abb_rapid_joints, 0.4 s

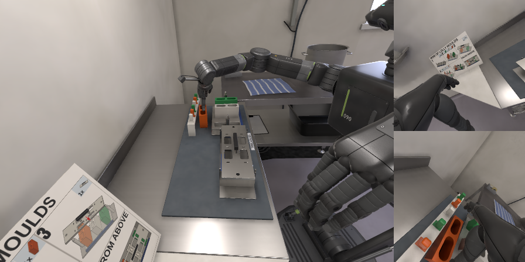R joints 109 37 -103 67 69 -109 116, 583 -378 110, 0 0 -100, -5 -100 0, 96, tips 15 -34 109, 21 127 110, 4 128 111, -13 128 107, -30 122 87. L joints 114 64 -66 92 83 -99 26, 479 380 302, 0 0 -100, -100 0 0, 96, tips 15 12 123, 21 -106 124, 4 -106 125, -13 -107 122, -28 -104 102. Torso joints 255. Base. Camera 680 531 534, -5 -84 -54, -99 11 -8
T_ROB_R: MoveAbsJ [108.7,36.5,-102.6,66.6,69.5,-109.4,115.8], vmax, fine, tool0;
T_ROB_R: g_MoveTo 96.0;
T_ROB_R: Set_thumb [15.3,-33.6,108.6];
T_ROB_R: Set_index [21.0,126.8,109.5];
T_ROB_R: Set_middle [3.9,127.7,110.8];
T_ROB_R: Set_ring [-12.7,127.7,107.3];
T_ROB_R: Set_little [-29.7,122.2,87.0];
T_ROB_L: MoveAbsJ [114.1,63.7,-65.5,92.3,82.8,-99.3,26.4], vmax, fine, tool0;
T_ROB_L: g_MoveTo 96.0;
T_ROB_L: Set_thumb [15.0,12.0,123.1];
T_ROB_L: Set_index [21.1,-105.6,124.2];
T_ROB_L: Set_middle [4.0,-106.2,125.3];
T_ROB_L: Set_ring [-12.6,-106.9,121.5];
T_ROB_L: Set_little [-28.1,-104.4,102.2];
Set_torso [254.7];
Set_base [0.0,0.0,0.0];

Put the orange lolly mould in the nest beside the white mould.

T_ROB_R: MoveAbsJ [108.2,35.2,-107.6,66.6,73.1,-106.7,121.6], vmax, fine, tool0;
T_ROB_R: Set_thumb [15.5,-33.6,108.6];
T_ROB_R: Set_index [20.9,126.6,109.9];
T_ROB_R: Set_middle [3.9,127.7,110.7];
T_ROB_R: Set_ring [-12.6,127.6,107.8];
T_ROB_R: Set_little [-29.8,123.3,86.1];
T_ROB_L: MoveAbsJ [114.4,63.6,-65.4,92.1,82.8,-99.6,26.3], vmax, fine, tool0;
Set_torso [252.8];
